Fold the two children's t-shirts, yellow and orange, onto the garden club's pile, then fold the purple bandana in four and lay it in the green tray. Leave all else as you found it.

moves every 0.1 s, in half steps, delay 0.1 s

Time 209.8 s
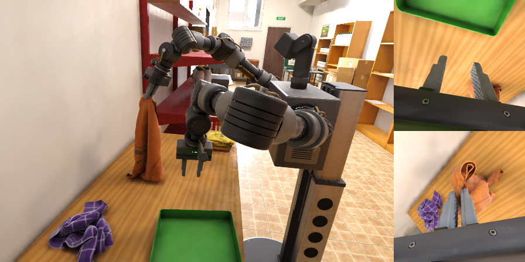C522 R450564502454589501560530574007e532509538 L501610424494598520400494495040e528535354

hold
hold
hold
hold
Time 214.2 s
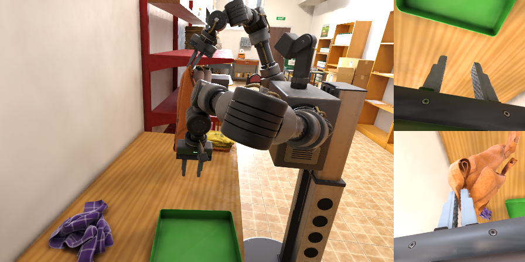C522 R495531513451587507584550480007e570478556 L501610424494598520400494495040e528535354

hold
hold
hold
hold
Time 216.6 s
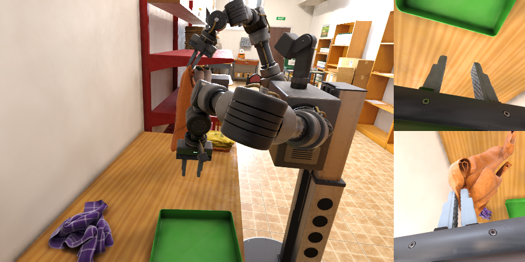C522 R495531513451587507584550480007e570478556 L501610424494598520400494495040e528535354

hold
hold
hold
hold
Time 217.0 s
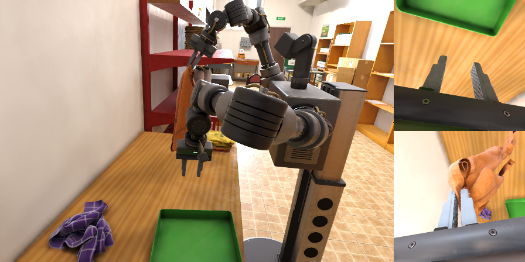C522 R495531513451587507584550480007e570478556 L501610424494598520400494495040e528535354

hold
R502500500
R510500497499500496500
R521500493499500492500
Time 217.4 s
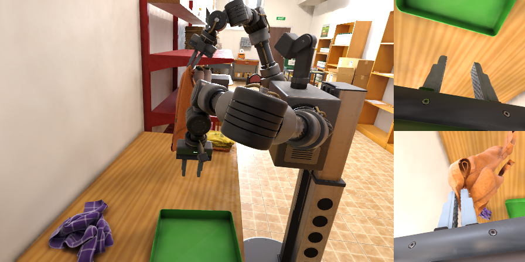C522 R495532513451587507585549480007e570478556 L501610424494598520400494495040e528535354

R539500487498498486500
R556500482499496480500
R570502480499496476500e523490489
R576504479498496474500e534486485
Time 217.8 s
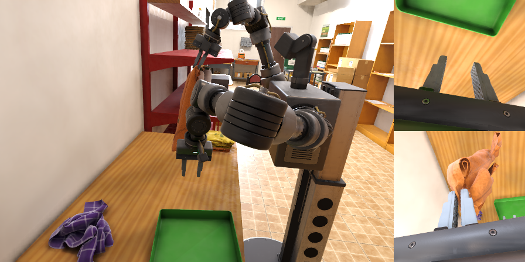C522 R504532510460591505590540481007e571477555 L501610424494598520400494495040e528535354

R578508481498496472500e529488490
R576510481498496470500e517492494
R574512482496496468500e506498499
R574512482496496468500
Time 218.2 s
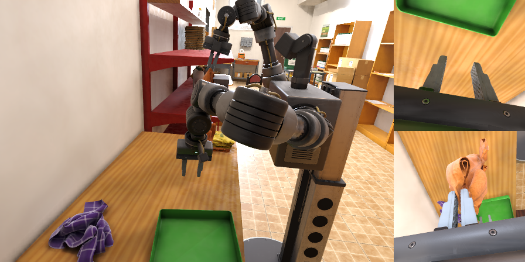C522 R519533506477597503596523483007e577475553 L501610424494598520400494495040e528535354

R574514484496496468500
R576518483496496468500
R574522484496498470500
R568520484496498470500
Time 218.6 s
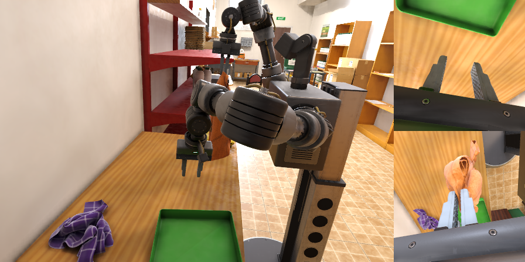C522 R533536503497600500599503486007e576475555 L501610424494598520400494495040e528535354

R559520488496498474500
R547518489497498478500
R535514493498498484500
R526508496498500488500
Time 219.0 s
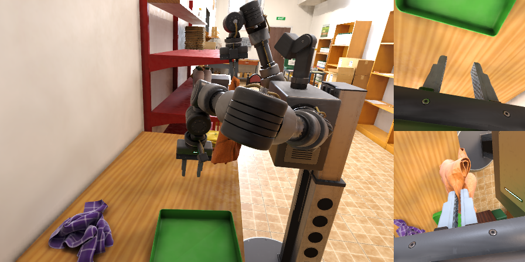C522 R544540500513599498598487487007e570478558 L501610424494598520400494495040e528535354

R514504498
hold
hold
hold
